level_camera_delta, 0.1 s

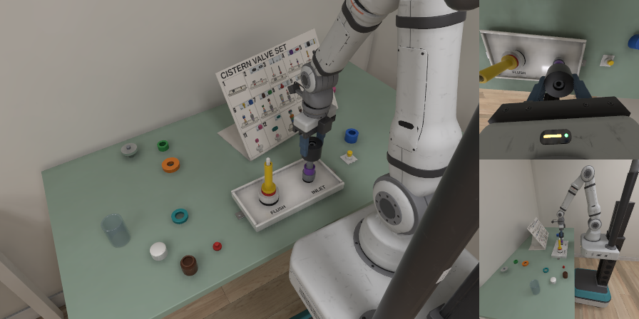R 154 676 720, 0 100 0, 78 0 62, 51. Base. Camera 1627, -5 70 71, 100 7 0

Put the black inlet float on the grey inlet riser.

R500533500500500500490 B500500500
